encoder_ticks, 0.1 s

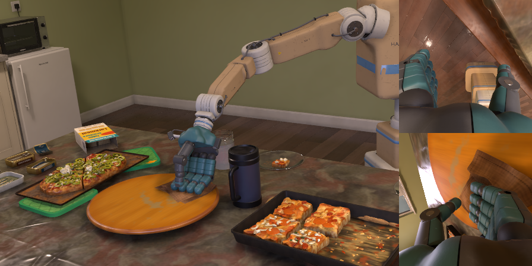R joints -8 78 56 -97 30 2, 410 -925 73, 55 -44 -71, -56 43 -70, 21, tips 0 -24 180, 43 22 184, 14 22 184, -14 22 184, -43 22 184. L joints 54 16 65 18 -116 100, 652 241 94, -2 0 -100, 0 -100 0, 156, tips 0 97 180, 43 -93 183, 14 -93 183, -14 -93 183, -43 -93 183. Torso joints 440. Camera 1952 -1021 728, -95 10 -31, 13 99 -9
1954,2931,2680,949,2387,2073,21,0,-24,180,43,22,184,14,22,184,-14,22,184,-43,22,184,2665,2229,2783,2256,730,3183,156,0,97,180,43,-93,183,14,-93,183,-14,-93,183,-43,-93,183,440

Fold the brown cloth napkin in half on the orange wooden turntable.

1952,2929,2672,972,2384,2036,23,0,-25,181,43,22,184,14,22,184,-14,28,185,-43,28,185,2666,2229,2783,2256,730,3183,156,0,97,180,43,-93,183,14,-93,183,-14,-93,183,-43,-93,183,440
